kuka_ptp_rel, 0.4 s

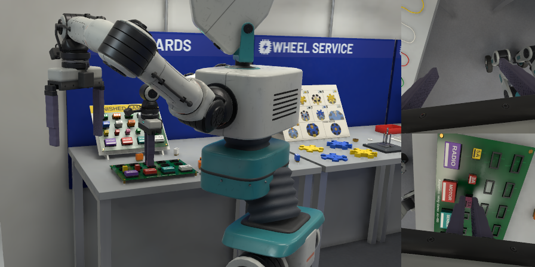R joints 94 28 -102 87 94 -80 1, 502 -128 50, -1 0 -100, 85 -53 0, 13. L joints 13 118 7 118 124 -94 28, 309 391 269, 0 0 -100, 0 -100 0, 128. Torso joints 302. Base. Camera -524 1145 529, 52 -82 -22, -84 -54 3

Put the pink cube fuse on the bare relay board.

R: PTP_REL {A1 -0.17, A2 0.03, A3 0.05, A4 -0.14, A5 -0.01, A6 0.15, A7 0.30}
R: GRIP(0.0)
L: PTP_REL {A1 -0.09, A2 0.02, A3 0.03, A4 -0.05, A5 0.00, A6 0.02, A7 -0.03}
